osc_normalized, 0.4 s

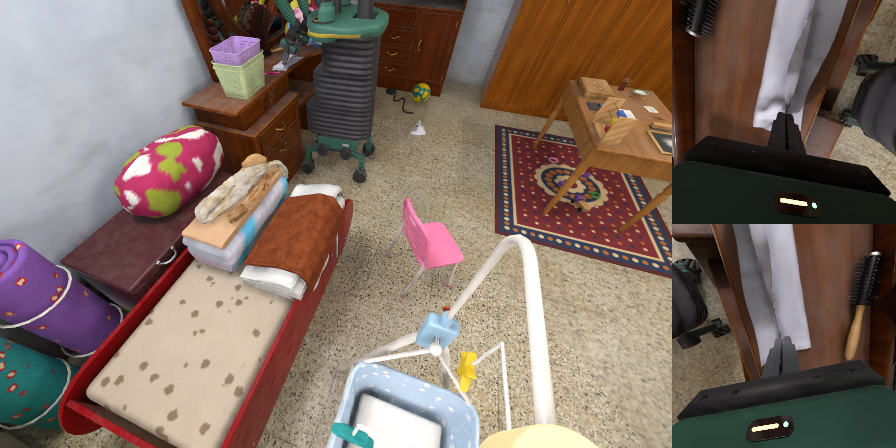R 395 -170 817, 43 -2 -90, 90 -6 43, 2. L 408 44 817, 43 -2 -90, -90 5 -43, 2. Base. Camera -514 2032 1579, 17 -63 -76, -96 -26 1

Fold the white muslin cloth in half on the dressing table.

[-0.048, -0.002, -0.079, -0.002, -0.048, 0.006, 0.92, -0.052, 0.003, -0.077, -0.010, -0.041, -0.003, 0.91, 0.000, 0.000, 0.000]
